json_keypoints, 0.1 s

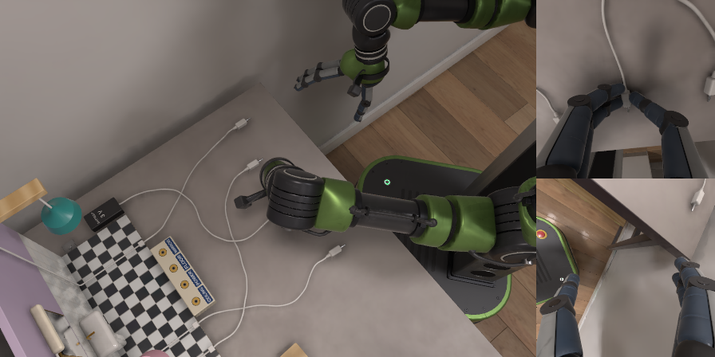R 374 -61 797, 43 18 -88, 90 -14 41, 126, tips 0 -75 146, 12 74 147, -12 74 147. L 426 198 797, -5 1 -100, 50 -86 -3, 6, tips 0 13 145, 12 -10 147, -12 -10 147. Camera 379 499 1684, 9 -37 -92, -98 -20 -2
{"right": {"points": [322.3, -81.9, 903.0, 308.7, -50.5, 766.7, 440.1, -71.2, 827.2], "thumb": [0.0, -74.8, 145.6], "index": [11.5, 73.6, 146.7], "middle": [-11.5, 73.6, 146.7]}, "left": {"points": [431.4, 197.0, 917.1, 432.1, 186.7, 796.9, 419.0, 209.2, 797.7], "thumb": [0.0, 13.4, 145.3], "index": [11.5, -9.5, 146.9], "middle": [-11.5, -9.9, 147.1]}}

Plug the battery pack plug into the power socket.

{"left": {"points": [431.2, 197.4, 914.2, 429.8, 190.0, 794.0, 419.7, 207.3, 794.8], "thumb": [0.0, 5.0, 142.6], "index": [11.5, -2.8, 144.5], "middle": [-11.5, -2.7, 144.3]}}
